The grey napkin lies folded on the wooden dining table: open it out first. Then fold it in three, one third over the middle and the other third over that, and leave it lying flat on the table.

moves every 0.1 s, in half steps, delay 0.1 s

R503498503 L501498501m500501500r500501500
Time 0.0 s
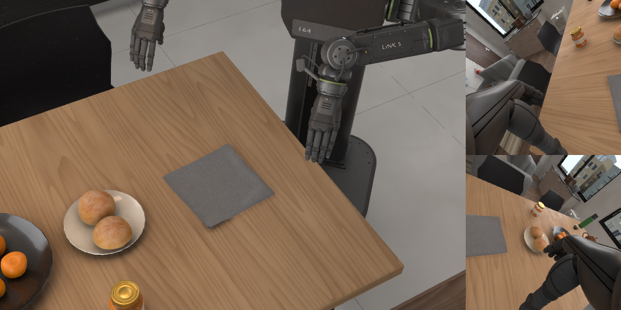C547 R466801608500600500474500404080t513490603i518589604m503590605r489590602l476588586e459776702 L558807545500600500527500596081t513510603i518411604m503410605r489410602l476412586e639757586

L493504507t500494501i500506501m500506500r500506500l500504502
L477514510500502500500t500489501i500511501m500512500r500512500l500509504
L457526517t500488501i500513501m500512500r500512500
L438536523499504501500t500489500i500510500m500511500r500511500l500505503
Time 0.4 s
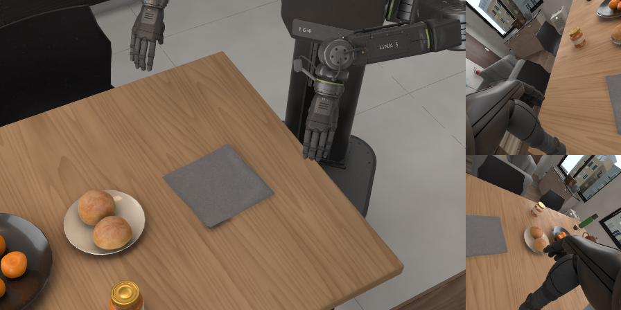C547 R467801608500600500474500404080t513490603i518589604m503590605r489590602l476588586e459776702 L556808546500600500527500596070t513502605i518420606m503419605r490419602l476419589e637757586

L423548531499506501500t500490500i500504500m500502500r500505500l500505502
L412558536t500499500m500502500l501505502e414522494
L403568538499506501500t500497500i500501500m500502500r500501500e404526497
L400574538497506503500t500486499i500508500m500506500
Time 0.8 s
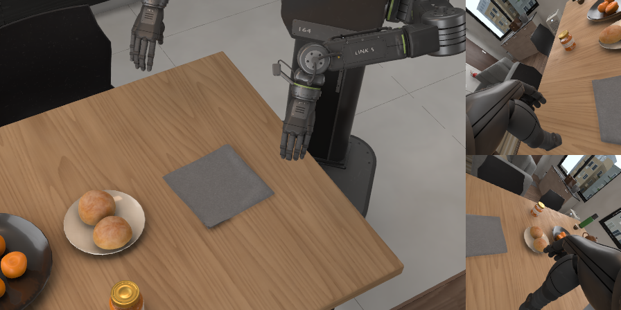C547 R466801608500600501474500404080t513490603i518589604m503590605r489590602l476588586e459776702 L541817551500600500530500595055t513494605i518426606m503426605r490426602l477425592e623760584

L403580538496506501500t500499500i500502500m500502500r500501500l500501500
L406582538497506503500r500501500
L407586537e406570506
L412590536499504501500t500504500e415592504
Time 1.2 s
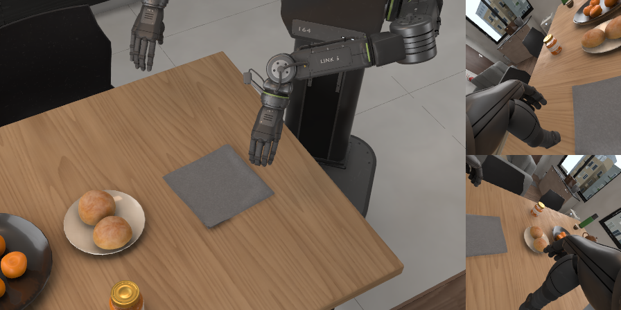C547 R466801608500600500474500404080t513490603i518589604m503590605r489590602l476588586e459776702 L525830556500600499533501594051t513492605i518429606m503428605r490427602l477426592e608768585

L417590533499504501500e422612503
L426588528t500501500e433620506
L439580525e446610511
L451570520e452596516
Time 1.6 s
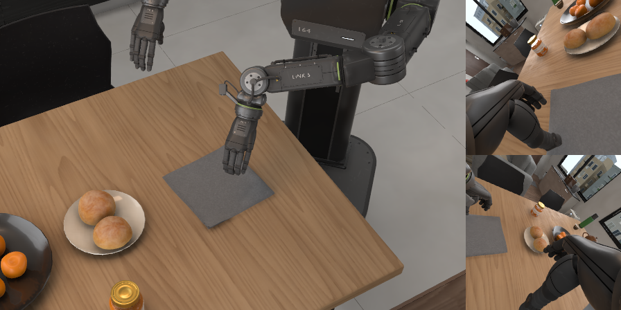C547 R466801608500600500474500404080t513490603i518589604m503590605r489590602l476588586e459776702 L514843561500600499534501594052t513493605i518429606m503428605r490427602l477426592e598781585

L464554516e462574518
L474542513e476556516
L485526508e485540510
L494514505499502501500e494522505
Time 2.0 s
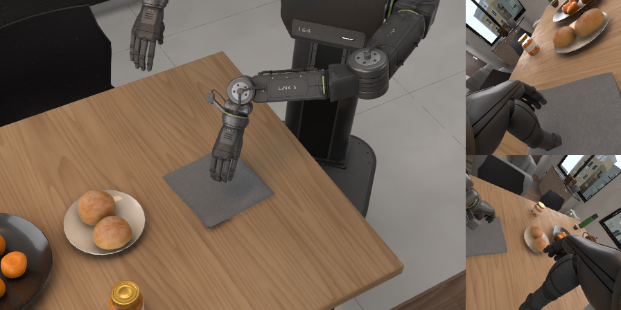C547 R466801608500600500474500404080t513490603i518589604m503590605r489590602l476588586e458777702 L507852563500600498534502594052t513493605i518429606m503428605r490427602l477426592e592794588

hold
hold
hold
hold
hold
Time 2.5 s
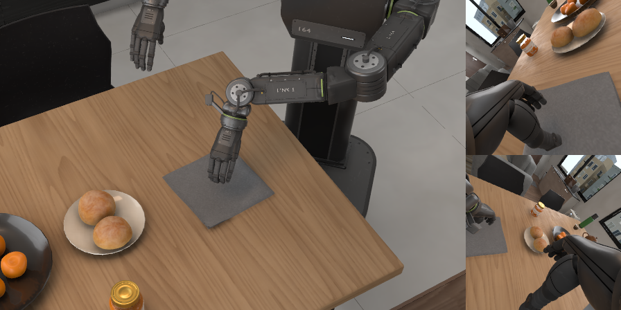C547 R466801608500600500474500404080t513490603i518589604m503590605r489590602l476588586e458777702 L507853563499600498535502594052t513493605i518429606m503428605r490427602l477426592e591797588

hold
L504496502
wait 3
L503514500e494520502
L503530500e496538504
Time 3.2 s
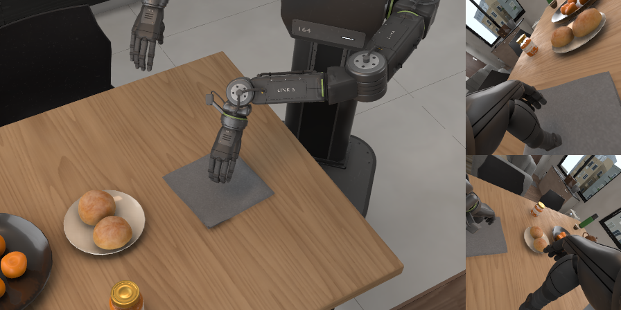C547 R466801608500600500474500404080t513490603i518589604m503590605r489590602l476588586e458777702 L507853563499600498535502594052t513493605i518429606m503428605r490427602l477426592e591796588

L503544503e500552506
L503548503e500560508
L503546503
L503538500
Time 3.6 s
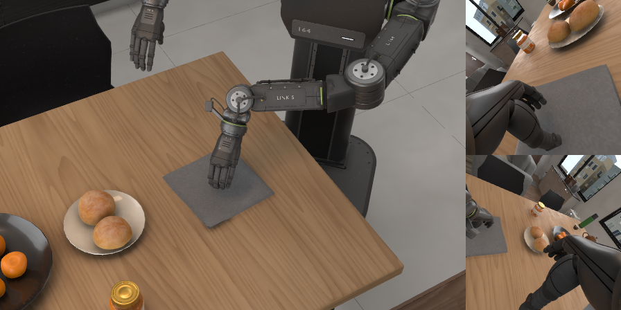C547 R466801608500600500474500404080t513490603i518589604m503590605r489590602l476588586e458777702 L507860563499600498535502594052t513493605i518429606m503428605r490427602l477426592e591803588

L503528500
L503518500
hold
hold
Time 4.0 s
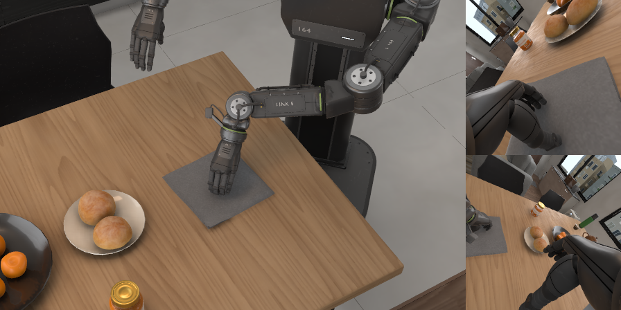C547 R466801608500600500474500404080t513490603i518589604m503590605r489590602l476588586e458777702 L507865563499600498535502594052t513493605i518429606m503428605r490427602l477426592e591808589

L501500501
hold
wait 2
L508498500500504500500
L514498498500508500500e519510491
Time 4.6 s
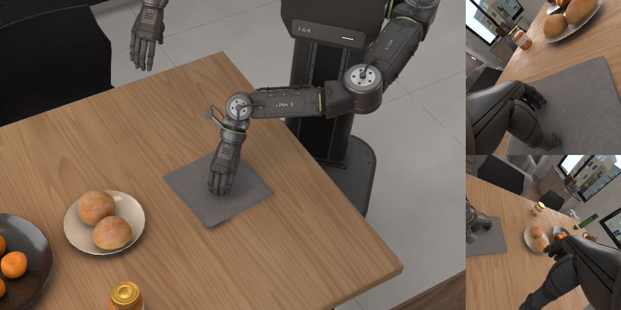C547 R466801608500600500474500404080t513490603i518589604m503590605r489590602l476588586e458777702 L507865563499600498535502594052t513493605i518429606m503428605r490427602l477426592e591808590

L523498496500516500500e532520485
L529500493500524500500e544520480
L536498489500530500500e554510473
L540500488500534500500e558504472
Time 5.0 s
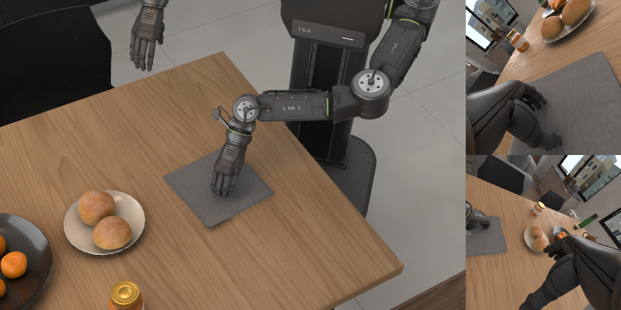C547 R466801608500600500474500404080t513490603i518589604m503590605r489590602l476588586e458777702 L510865562499600498544502590052t513493605i518429606m503428605r490427602l477426592e596810587

L543498488501536501500e560496471
L543498488501536501500
L545498487500536500500
L545500487500536500500
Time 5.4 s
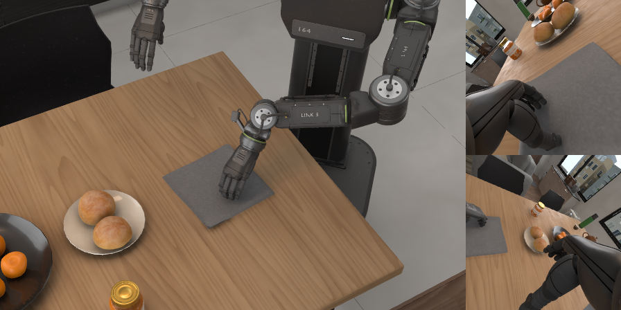C547 R466801608500600500474500404080t513490603i518589604m503590605r489590602l476588586e458777702 L517865560499600498562502578052t513493605i518429606m503428605r490427602l477426592e608810582

L545500487500536500500
L543500488501536501500
L545498487501538501500
L542498487500536500500
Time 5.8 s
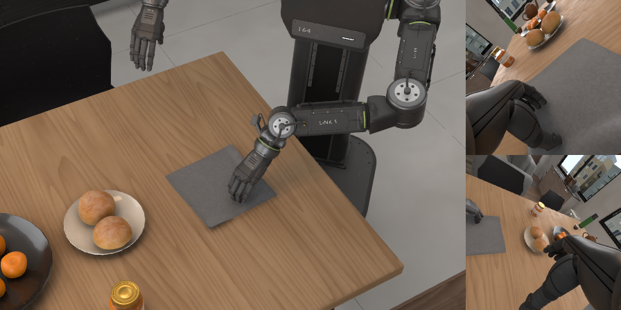C547 R466801608500600500474500404080t513490603i518589604m503590605r489590602l476588586e458777702 L523865558498600498575502566052t513493605i518429606m503428605r490427602l477426592e615809580

L539498487500534500500
L535500491500528500500
L526500493500522500500
L520500495500516500500
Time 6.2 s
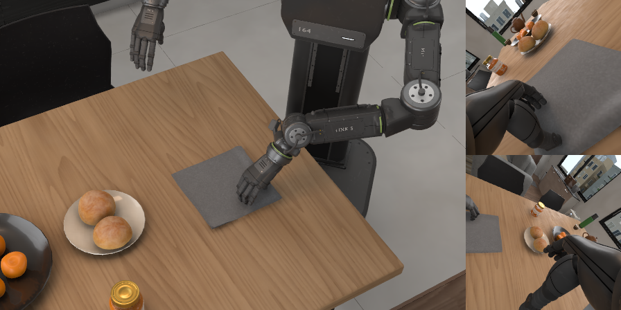C547 R467801608500600500474500404080t513490603i518589604m503590605r489590602l476588586e458777702 L529865556498600499586502551052t513493605i518429606m503428605r490427602l477426592e623809578

hold
hold
hold
hold
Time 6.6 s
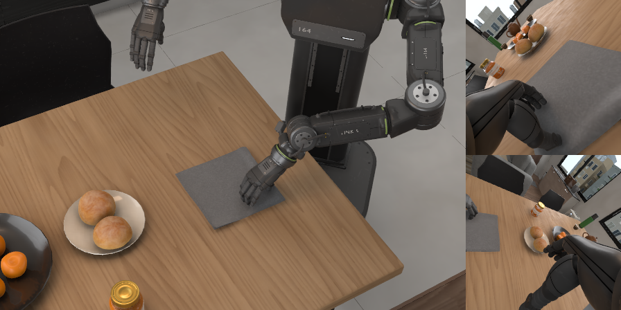C547 R466801608500600500474500404080t513490603i518589604m503590605r489590602l476588586e458777702 L531865555498600499589502546052t513493605i518429606m503428605r490427602l477426592e626808578

L503500500
L503502500
hold
Lt499500499
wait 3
L507502499500504500500
L512502495500508500500t499500501
L519500488500516500500
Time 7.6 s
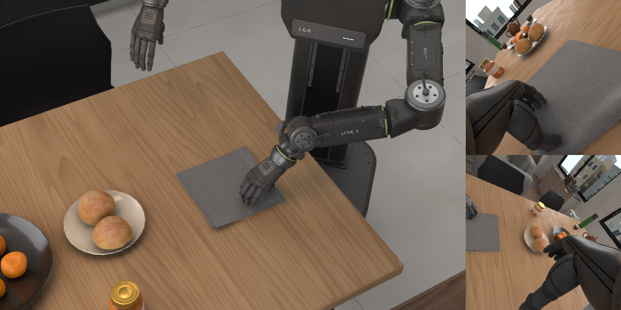C547 R466801608500600500474500404080t513490603i518589604m503590605r489590602l476588586e458777702 L531865555498600499589502546053t513493604i518428606m503428605r490427602l477426592e626808578

L525500483500522500500
L528502480501526501500t498501500e520494498
L531502478501530501500
L530502476500532500500
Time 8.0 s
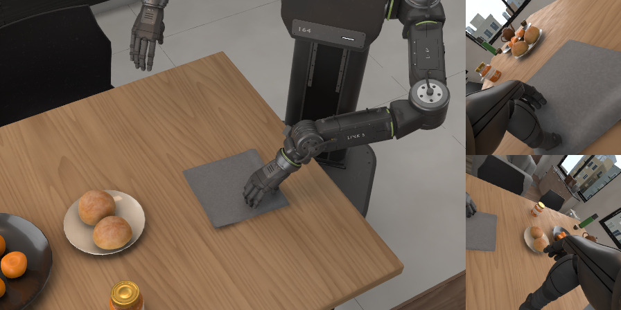C547 R466801608500600500474500404080t513490603i518589604m503590605r489590602l476588586e458777702 L534865553498600499594502535052t513493605i518428606m503428605r490427602l477426592e629807577

L528502475500532500500
L527502473499532501500
L526502475500532503500
L526500475500532503500
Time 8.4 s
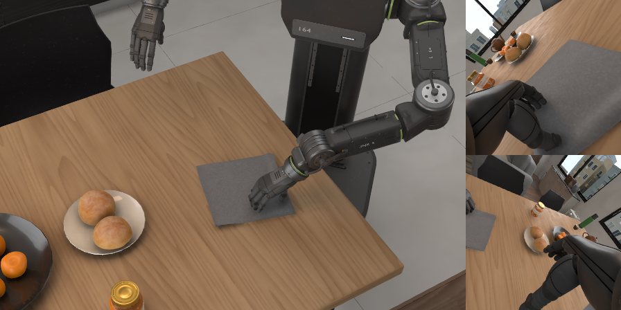C547 R466801608500600500474500404080t513490603i518589604m503590605r489590602l476588586e458777702 L538865549499600500598501521053t512493604i518428606m503428605r490427602l477426592e630808578

L523500474500532500500
L521502473500532500500
L519502473500532500500
L516502473500530500500
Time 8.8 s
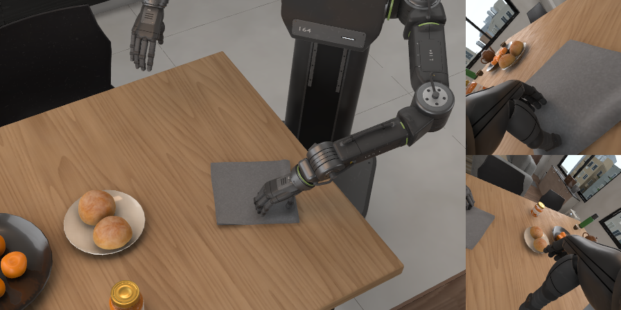C547 R467801608500600500474500404080t513490603i518589604m503590605r489590602l476588586e458777702 L542865544499600500600501501052t512493604i518428606m503428605r490427602l477426592e629811578

L514500477500528500500
L511502482499522501500t499501500
L508500488500516503500
L506500492
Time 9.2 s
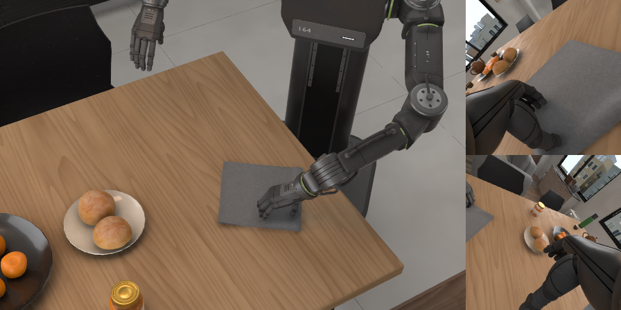C547 R466801608500600500474500404080t513490603i518589604m503590605r489590602l476588586e458777702 L544865541499600500599501488053t512493604i518428606m503428605r490427602l477426592e626812579

hold
hold
L501502501500502500500
Lt500501500
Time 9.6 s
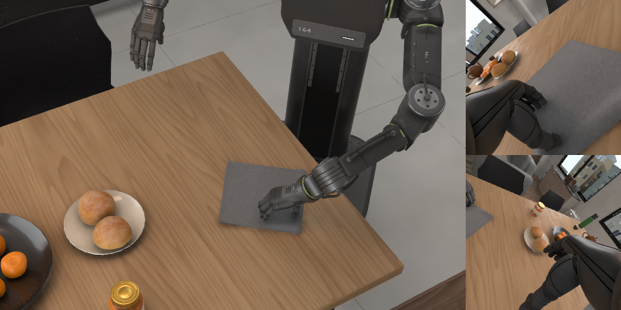C547 R466801608500600500474500404080t513490603i518589604m503590605r489590602l476588586e458777702 L544865540498600501599502484053t512493604i518428606m503428605r490427602l477426592e625813579

hold
hold
L498484504499496501500t500495500i500505500m500506500r500506500l500506500
L494468511499490501500t500489500i500510500m500511500r500511500l500512500
